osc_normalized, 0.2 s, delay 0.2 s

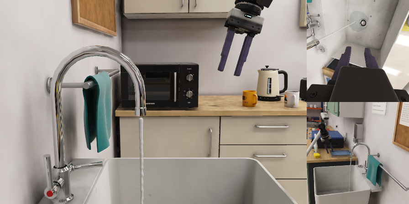R 259 294 612, 10 31 -95, -65 -70 -30, 30. Camera -137 934 656, 71 -68 -17, -69 -72 -1

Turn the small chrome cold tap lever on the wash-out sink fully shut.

[0.161, 0.153, -0.191, 0.001, -0.203, 0.254, 0.79]
